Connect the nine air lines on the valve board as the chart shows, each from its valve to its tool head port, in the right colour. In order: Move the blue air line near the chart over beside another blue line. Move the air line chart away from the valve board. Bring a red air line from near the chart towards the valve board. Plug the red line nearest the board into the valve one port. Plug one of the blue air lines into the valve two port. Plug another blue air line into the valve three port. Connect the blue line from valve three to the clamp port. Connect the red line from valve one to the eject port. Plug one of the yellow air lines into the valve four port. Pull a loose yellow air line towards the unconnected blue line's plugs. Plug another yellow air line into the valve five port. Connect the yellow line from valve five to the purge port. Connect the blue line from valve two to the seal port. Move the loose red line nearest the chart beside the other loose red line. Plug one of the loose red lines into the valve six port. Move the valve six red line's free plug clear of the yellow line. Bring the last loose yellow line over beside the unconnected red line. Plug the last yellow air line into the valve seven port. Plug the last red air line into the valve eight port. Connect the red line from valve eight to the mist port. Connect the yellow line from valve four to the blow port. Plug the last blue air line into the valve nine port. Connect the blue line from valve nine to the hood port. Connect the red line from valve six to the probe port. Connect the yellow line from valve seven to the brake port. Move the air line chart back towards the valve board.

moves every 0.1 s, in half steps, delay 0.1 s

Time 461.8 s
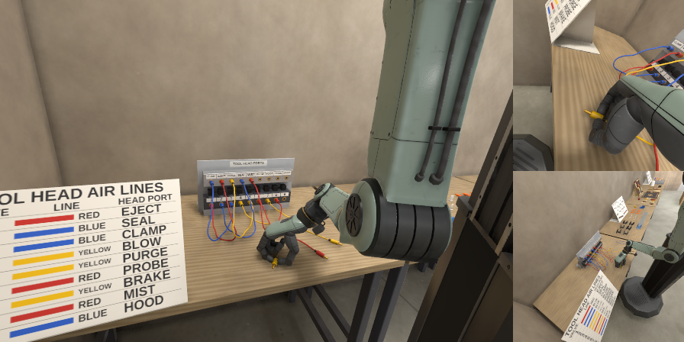C519 R520623394494599485407500537002t522540629i524570631m507553589r487548580e545536316

Rt501503498i501497498m501500496r500500497
Rt501505498i501496498r500500496
R500500500i501496498m500500496
R500494500t501505498i501495498m500500496r500500496
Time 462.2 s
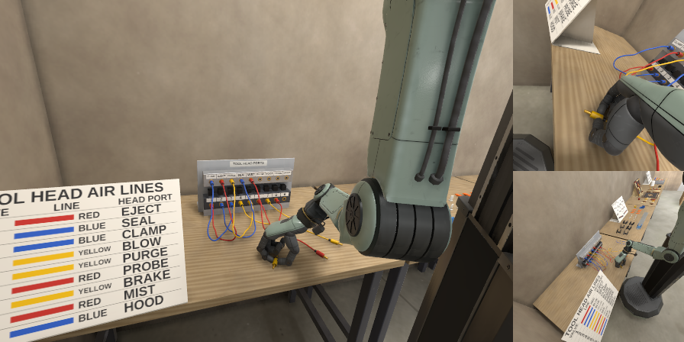C519 R520623394494599485407500537001t523541628i525569630m508553586r487548576e545536316

R500488500m500500496
R500480500m500500496r500500497
R500474500t500505499i500495498m500500496r500501497
R500470500r500501497
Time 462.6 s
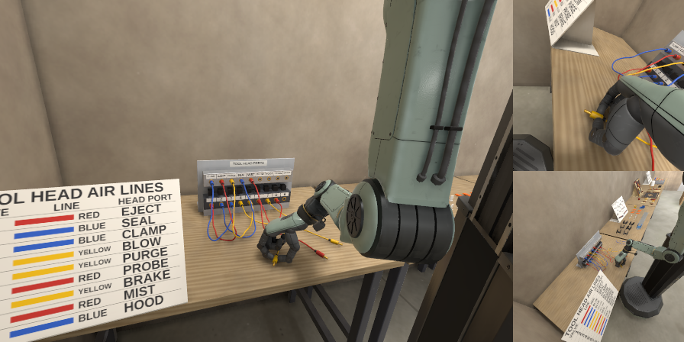C519 R520620394494599485407500537000t523541628i525569630m508553581r487548573e545536315

R500470500i501494498m500500497r500501497
R500474500
R500480500i501494497m500501497r500501498
R500488500
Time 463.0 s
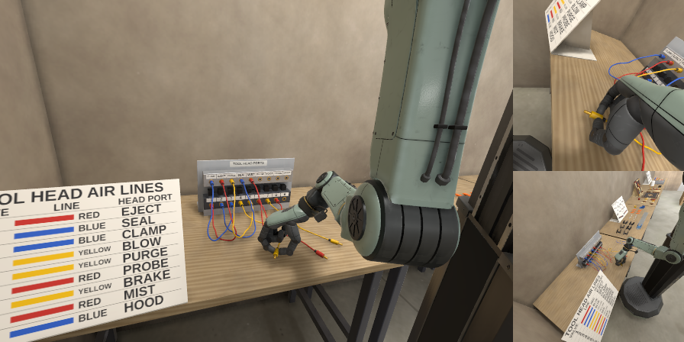C519 R520614394494599486407500537000t522541628i525568631m508553577r487549569e545536314

hold
R500500500t501506498r499502499
hold
R500498500500502500500
R499488506498508499500
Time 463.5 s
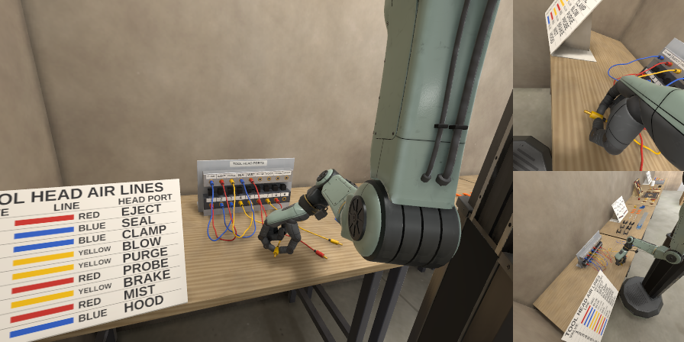C519 R520613394494599485407500537001t522541628i524568631m508554576r486552568e545536313

R498474513495518497500
R498458523490530497500
R499446535488540497500
R499440544488546497500
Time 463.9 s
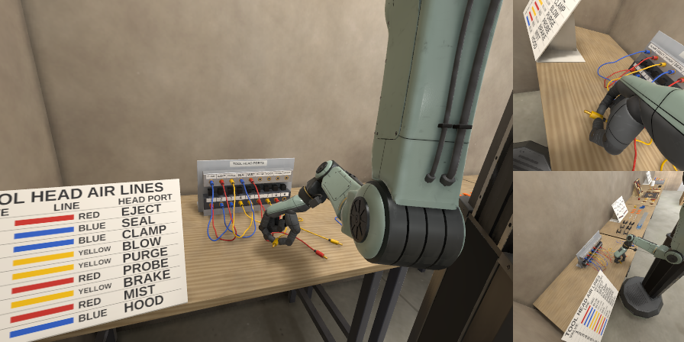C519 R520605398493598481415504553001t522541629i524568631m508554576r486552568e545536312

R498440550488548497500
R498440555488550497500
R497442556489550495500
R497448558489550495500
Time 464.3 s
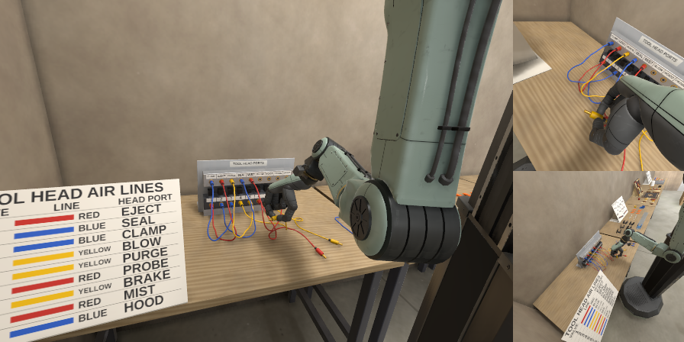C519 R519592409488596476441513580001t522541629i524568631m508554576r486552568e547536315

R495454562488550497500
R495458566488550497500
R494462568489550495500
R492466567489552495500
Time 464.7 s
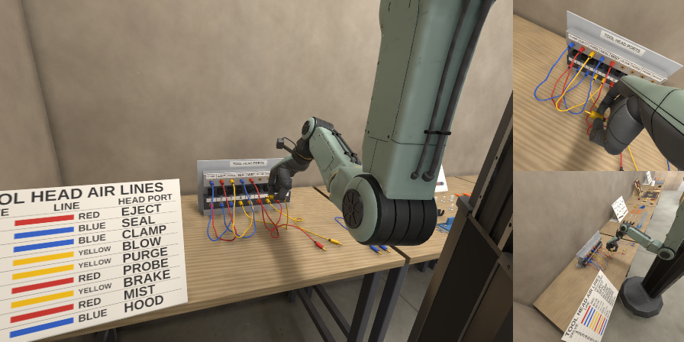C519 R518582423481594473476522594001t522541629i524568631m508554576r486552568e548537325

R492466567489552495500
R492466567491550496500
R492470567491550496500
R493472561491546496500
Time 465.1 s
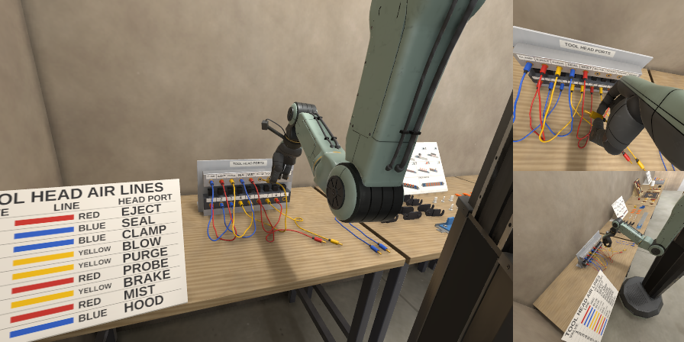C519 R516574438473593474515530594001t522541629i524568631m508554576r486552568e546538340

R494474555492542494500
R494480541495532496500
R494486526497522496500
R497494512
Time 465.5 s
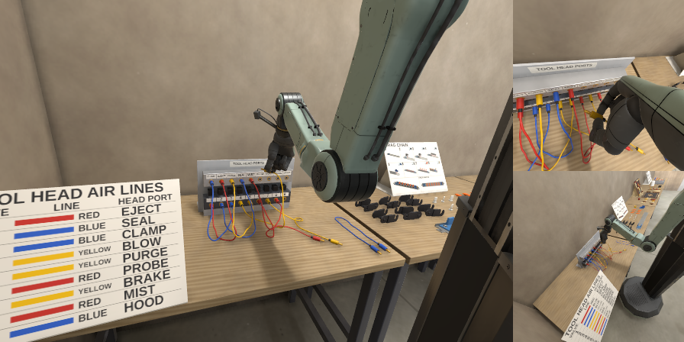C519 R515570449469592478542534584001t522541629i524568631m508554576r486552568e542535354

hold
hold
hold
hold
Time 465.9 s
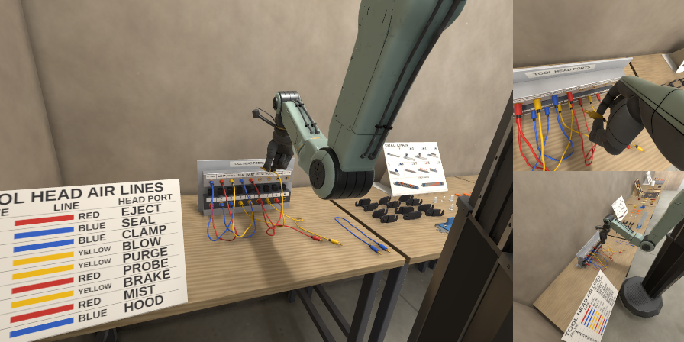C519 R514569450469593478544534583001t522541629i524568631m508554576r486552568e542535357

hold
R500498500
hold
hold
hold
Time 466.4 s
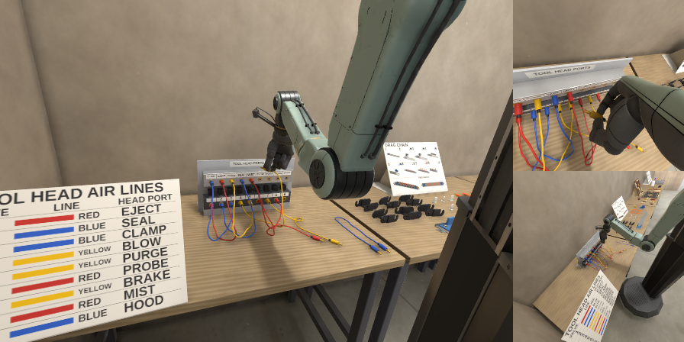C519 R514569450469593478544534583001t522541629i524568631m508554576r486552568e542535357

hold
hold
hold
hold
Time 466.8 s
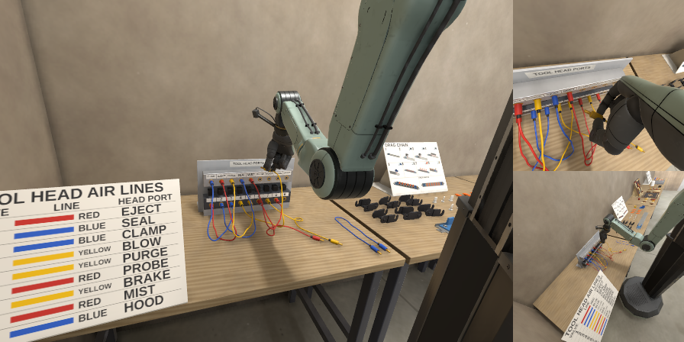C519 R514569450469593478544534583001t522541629i524568631m508554576r486552568e542535357

hold
hold
hold
hold
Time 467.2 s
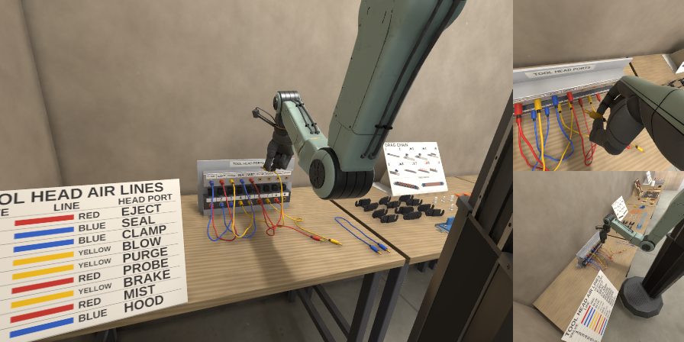C519 R514569450469593478544534583001t522541629i524568631m508554576r486552568e542535357

R500506504500510500500
R500514509497518501500
R498524513496528500500
R499530517496536498500
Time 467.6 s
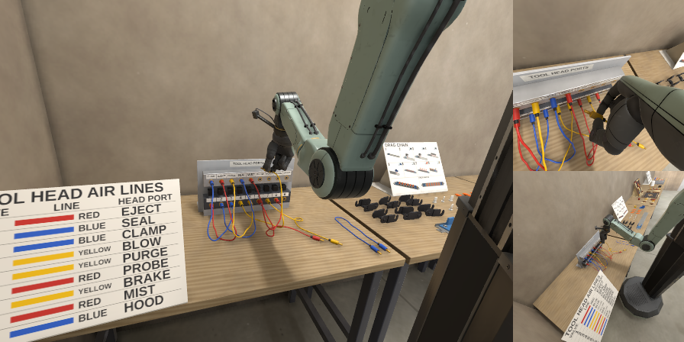C519 R514570451467592480549535580001t522541629i524568631m508554576r486552568e541535357

R498534519496542498500
R498536519496548500500
R496536518496548498500
R492536516497548496500
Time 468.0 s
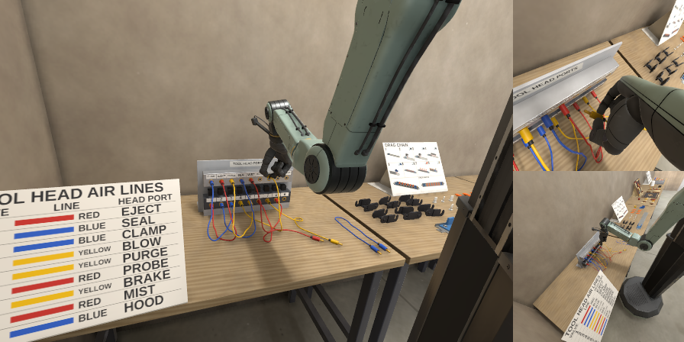C519 R514578456462592488572538558001t522541629i524568631m508554576r486552568e539534361

R488532516498546495500
R487526514498542495500
R488518512500534496500
R491512509501524498500
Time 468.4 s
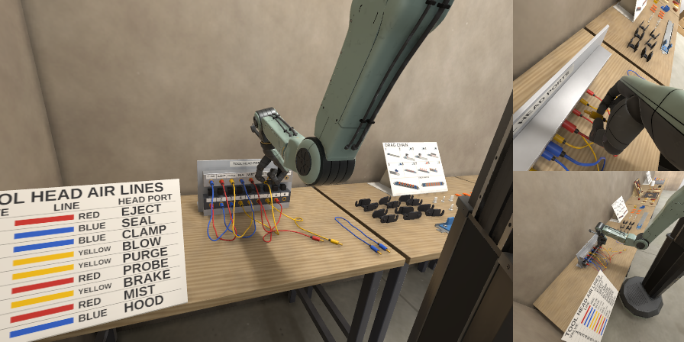C519 R511585460463593499589536529001t522541629i524568631m508554576r486552568e535531367

R496504509501514498500
R497502510
R497500507
hold
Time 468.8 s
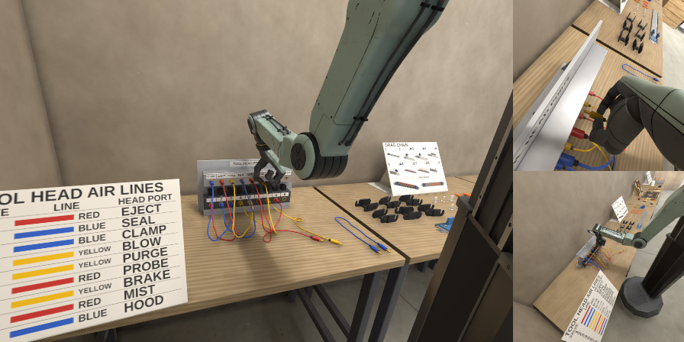C519 R510587462464593504592535518001t522541629i524568631m508554576r486552568e533530370

hold
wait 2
R501500503
R499500506
R497500507
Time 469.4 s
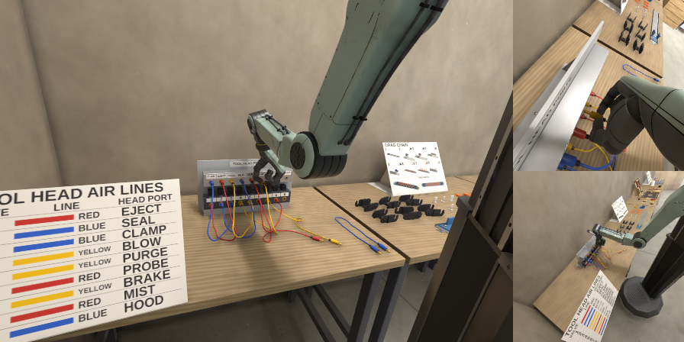C519 R510587463464593504592535518001t522541629i524568631m508554576r486552568e533530370

R497500505
R497500505
R499500506
hold
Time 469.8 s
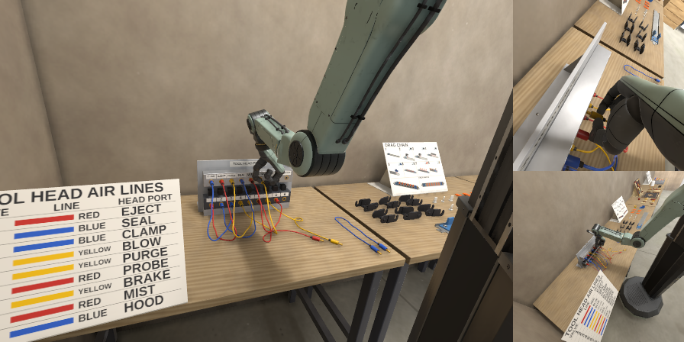C519 R509587464464593504592535518001t522541629i524568631m508554576r486552568e533529372

hold
hold
R498500504
R497500505500498500500t503510495i502490494m500500502r501499501
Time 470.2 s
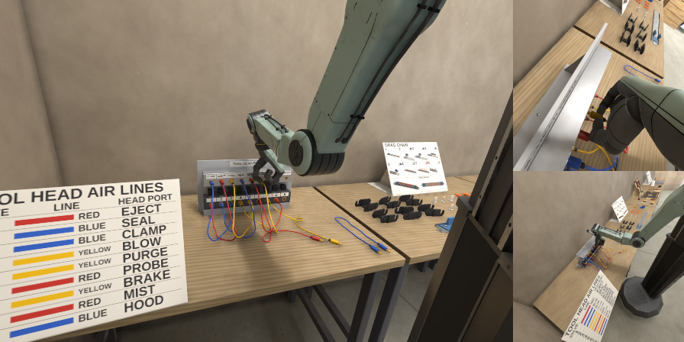C519 R509587465464593504592535518001t522541629i524568631m508554576r486552568e533529372

R497498507500496500500t504517491i504484490
R496498509502494501500t504519490i504482489m500500501
R496498509t504519490i504482489
R496498509502496501500i504481489m500500499r500501499
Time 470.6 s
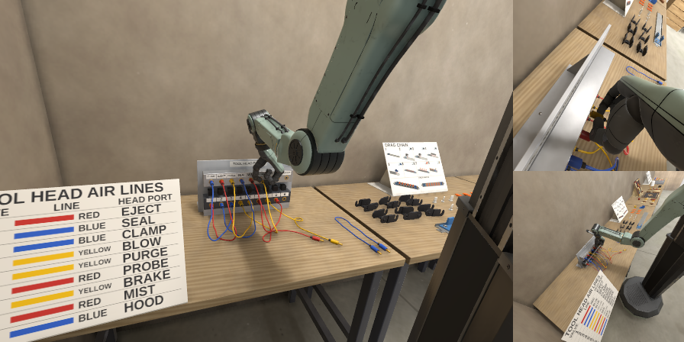C519 R509587466464593503591535521000t523543628i525568630m508554577r487551568e532529373

R496498509
R494498508t503518491
R493498510
R491498514
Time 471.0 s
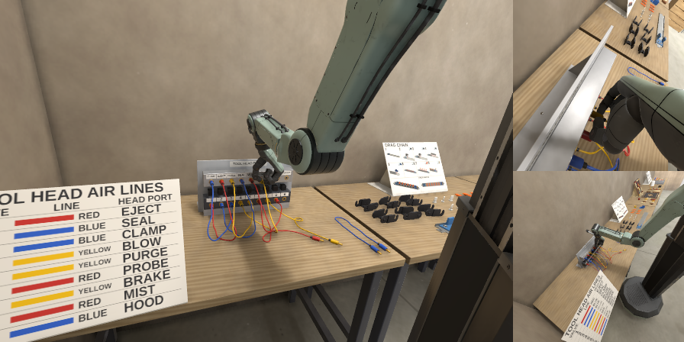C519 R509587466463593503591535522000t523543628i524568631m508554576r487552567e532528373

R493498514
R492498516
R490498517
R490498517
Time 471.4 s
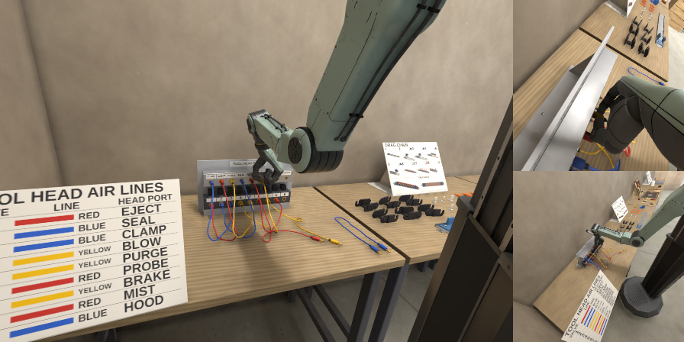C519 R508587467463593504591535522000t522543628i524568631m508554576r487552567e532528374

R492498512
R492498512
R492498512
hold
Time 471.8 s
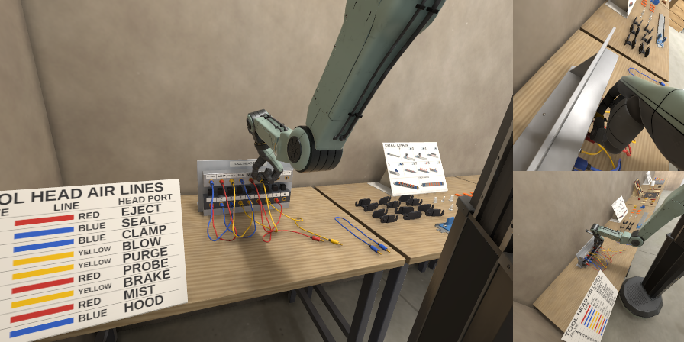C519 R508587468463593503591535522000t522544628i524568631m508554576r487552567e532528375

R493498510t503513494i503485491
R497498505t501505498i501494497
R500500500t500499500i499500500
R501500498i499500500
Rt500499500i499500500
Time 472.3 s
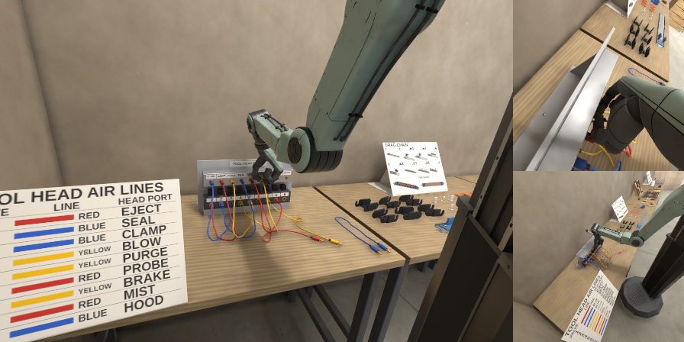C519 R508587468463593504591535522000t522543628i525569631m508554576r487552567e532528374

Ri500500499
Rt500497499i499503499
Rt500493500i499507499m500499504r500498503
R501498498t500492500i499508499m500499508r500499506
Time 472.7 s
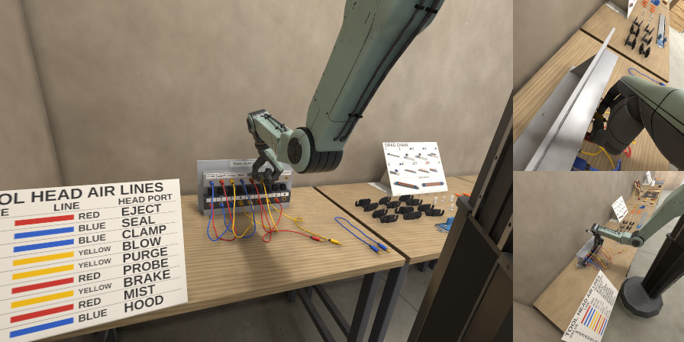C519 R508587468463593503591535523002t522541628i524571631m508554576r487552567e532528374

R507486495t500496501i499504500m500498509r500499506
R514474489t501501500m500500507r500499507
R520466485t500502500i500499500m500500505r500499506
R526462483i500499500m500501504r500498505
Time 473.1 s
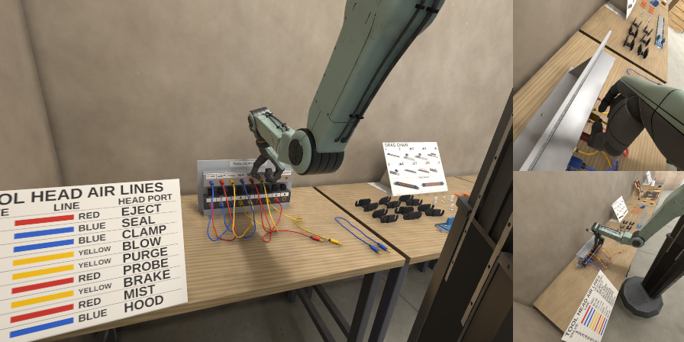C519 R510584466464593503591535523011t522535628i523577631m508552586r487550574e533529373

R545468475502498501500
R566476467504496502500
R579480465504496500500r500500501
R579484465504498500500
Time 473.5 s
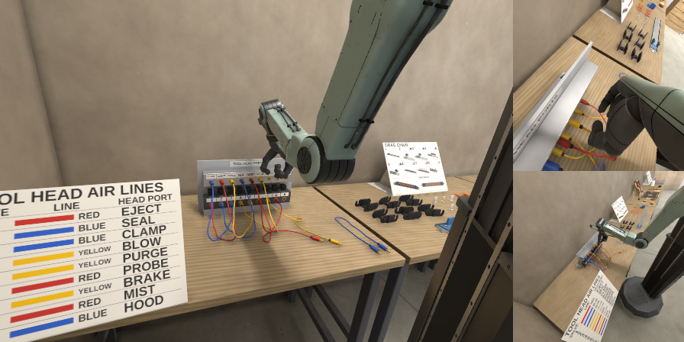C519 R520577461463593505590535525010t522536628i523577631m508553589r487548579e538532366

R562490472
R540494481502498501500
R518496491
R504500497
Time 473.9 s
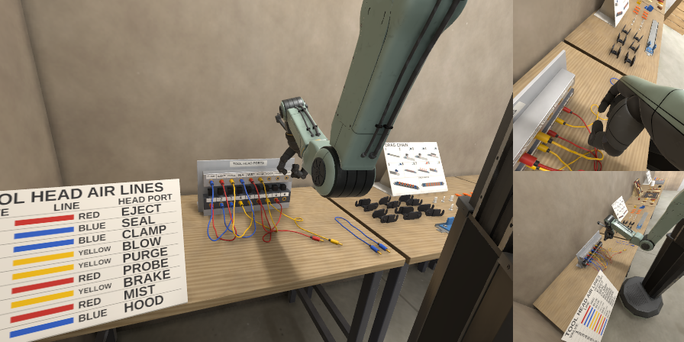C519 R534574455462592507590535527009t522536628i523577631m508553589r487548580e543535357

hold
hold
R510504498498490499500
R521508492498476499500
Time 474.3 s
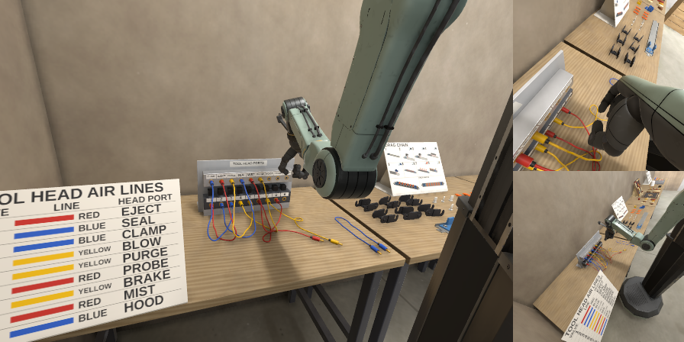C519 R534574455462592507590535527009t522536628i523577631m508553589r487548580e543535357

R535512488497462501500
R544516483496452503500
R549520481496446503500
R552520480498444504500
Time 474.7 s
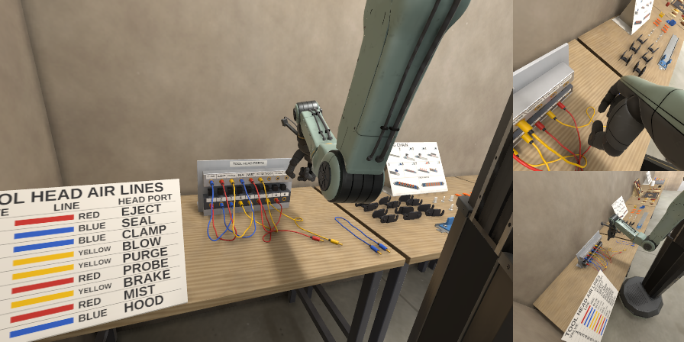C519 R541577452461592494579537550009t522536628i523577631m508553589r487548580e546536353

R552522478499444502500
R551522478499442502500
R548520479499442502500
R549520477499442502500
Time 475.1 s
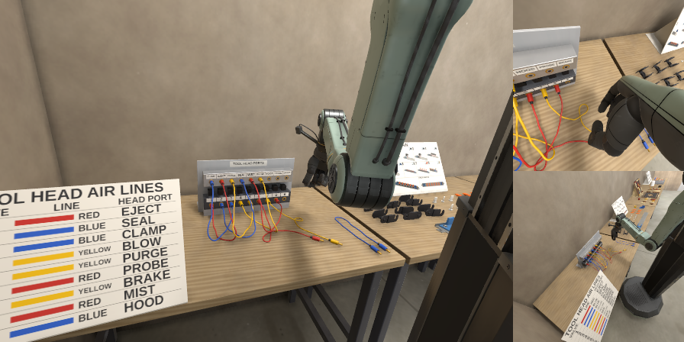C519 R553581446466591476549539578009t522536628i523577631m508553589r487548580e550536351

R551522476501442503500
R551522476501442503500
R552524474501440503500
R551524473503440504500
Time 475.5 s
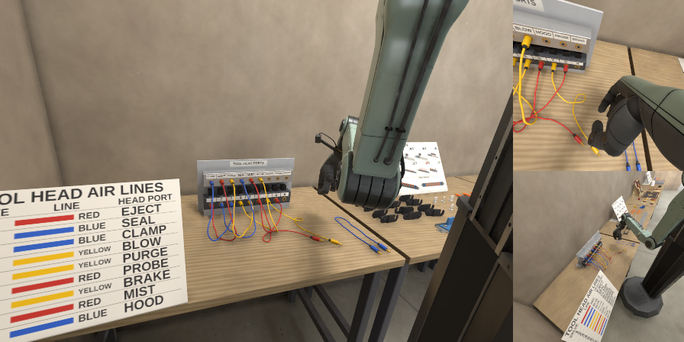C519 R564586440478590463509540591009t522536628i523577631m508553589r487548580e553536352

R551522473503440504500
R551522471503440504500
R551522471503440504500
R550524470505440504500
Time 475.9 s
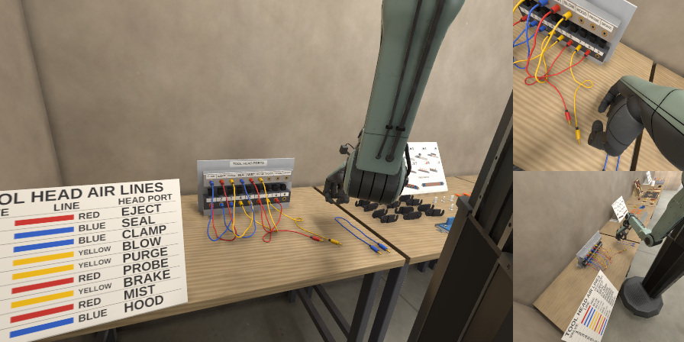C519 R577592434494591458465537586009t522536628i523577631m508553589r487548580e558535356

R549524472505440504500
R549524472505438504500
R549522472505438504500
R547524471504440506500
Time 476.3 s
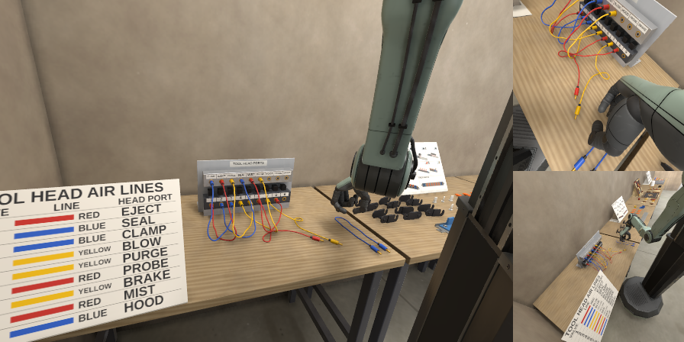C519 R588597428509592463428532562009t522536628i523577631m508553589r487548580e564533361

R544524472504440506500
R542526473504440506500
R538528476505440507500
R533528478505440509500
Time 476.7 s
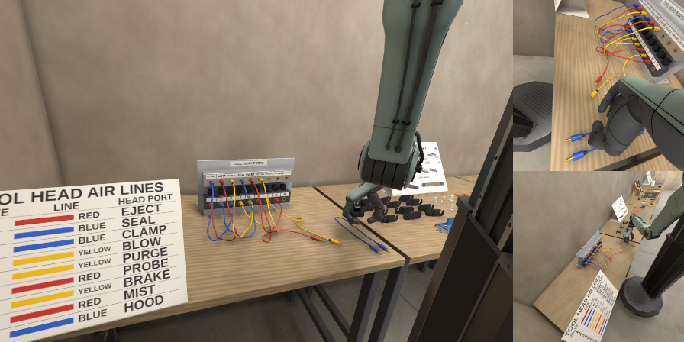C519 R599603422519594473406526524009t522536628i523577631m508553589r487548580e570530365

R528528482505444507500
R522528486505448507500
R513524491504456506500
R504518495503470504500
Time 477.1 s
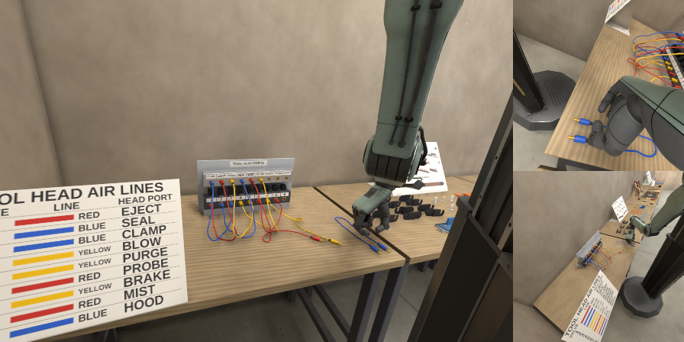C519 R605610418522597486403519483009t522536628i523577631m508553589r487548580e573528369

R501510498502484501500
R501504498500494500500
hold
hold
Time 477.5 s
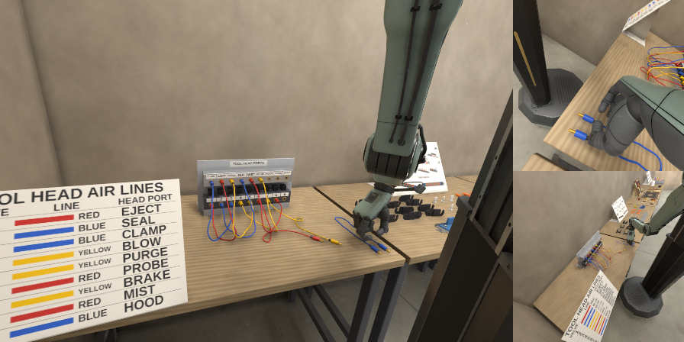C519 R606612418522597491407518468009t522536628i523577631m508553589r487548580e574527371

R503516495
R503532488500498500500
R503536490
R500532496
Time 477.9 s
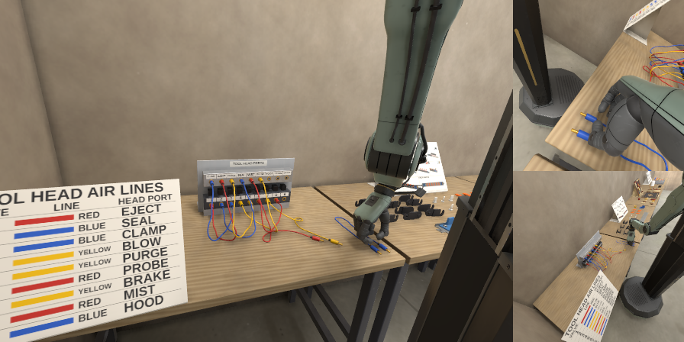C519 R607616417522597491407518468009t522536628i523577631m508553589r487548580e575526371

R499526497500502500500
R496518498498504504500
R492510498498508508500
R490504497500510509500
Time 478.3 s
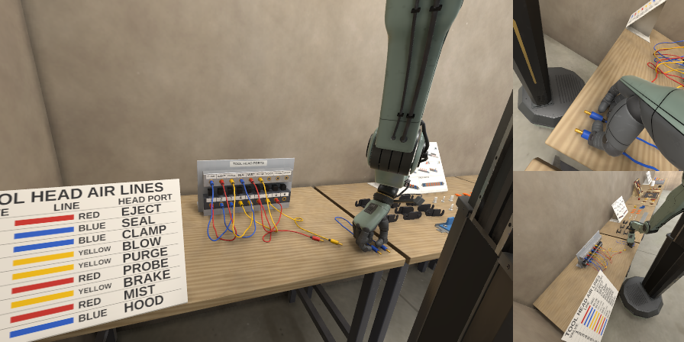C519 R606622416520597490406516469009t522536628i523577631m508553589r487548580e577525374

R491502496499512511500
R492502494497514510500
R491502496497512510500
R489504495497512512500t501501501
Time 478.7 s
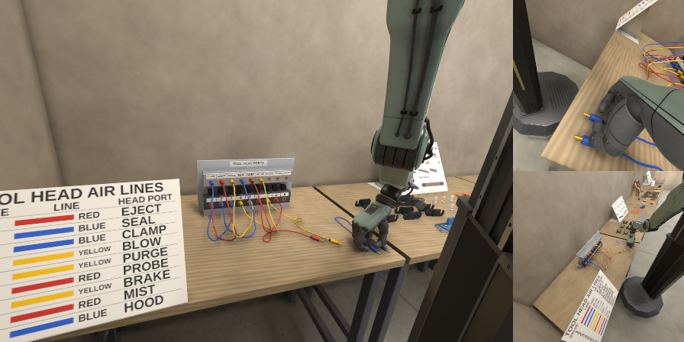C519 R604622415512598487403509477010t521536628i523576630m508553589r487548580e580523375

R490504493497512512500
R493506492497510510500
Rt501500501
Rt501499501
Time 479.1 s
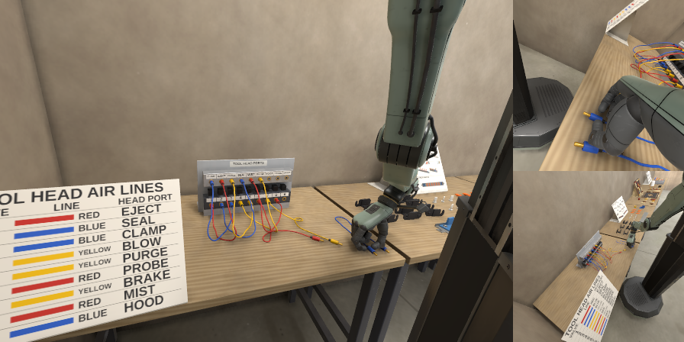C519 R602622414505599485401502485008t522538628i523576630m508553589r487548580e582522376

hold
Rt500499500
Rt499500500i500498500
Rt500503500i501495500
